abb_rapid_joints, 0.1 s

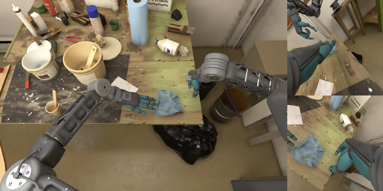R joints 63 23 -63 106 51 -104 69, 481 -23 918, -32 1 -95, 95 -1 -32, 28, tips 15 17 124, 15 77 125, 6 44 74, -10 40 66. L joints 65 66 -80 100 119 -63 -82, 472 244 835, 8 -10 -99, 19 98 -8, 29, tips 56 -104 74, 26 -143 97, 4 -153 102, -17 -145 98. Torso joints 359. Base. Camera 145 215 1587, 46 -3 -89, -13 -99 -4
T_ROB_R: MoveAbsJ [62.8,22.9,-63.1,106.3,50.6,-104.5,69.0], vmax, fine, tool0;
T_ROB_R: g_MoveTo 28.4;
T_ROB_R: Set_thumb [15.1,16.9,124.2];
T_ROB_R: Set_index [15.4,76.8,125.5];
T_ROB_R: Set_middle [6.4,43.7,74.1];
T_ROB_R: Set_ring [-9.8,40.2,66.2];
T_ROB_L: MoveAbsJ [65.3,65.8,-79.5,99.8,118.6,-62.7,-82.4], vmax, fine, tool0;
T_ROB_L: g_MoveTo 29.3;
T_ROB_L: Set_thumb [55.7,-104.0,74.2];
T_ROB_L: Set_index [26.5,-143.3,96.9];
T_ROB_L: Set_middle [4.3,-153.4,102.1];
T_ROB_L: Set_ring [-17.5,-144.7,97.7];
Set_torso [358.7];
Set_base [0.0,0.0,0.0];

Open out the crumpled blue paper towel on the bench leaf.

T_ROB_R: MoveAbsJ [63.1,21.3,-63.3,103.8,50.4,-104.3,69.4], vmax, fine, tool0;
T_ROB_R: g_MoveTo 28.8;
T_ROB_R: Set_thumb [15.3,16.7,124.3];
T_ROB_R: Set_index [15.4,76.5,125.6];
T_ROB_R: Set_middle [6.4,43.7,73.5];
T_ROB_R: Set_ring [-9.8,39.9,66.4];
T_ROB_L: MoveAbsJ [65.3,62.3,-81.9,99.3,117.7,-60.4,-82.4], vmax, fine, tool0;
T_ROB_L: g_MoveTo 28.9;
T_ROB_L: Set_thumb [55.8,-104.0,74.2];
T_ROB_L: Set_index [26.6,-143.1,97.1];
T_ROB_L: Set_middle [5.0,-153.0,102.6];
T_ROB_L: Set_ring [-17.7,-145.5,96.9];
Set_torso [359.7];
Set_base [-0.1,0.0,0.0];
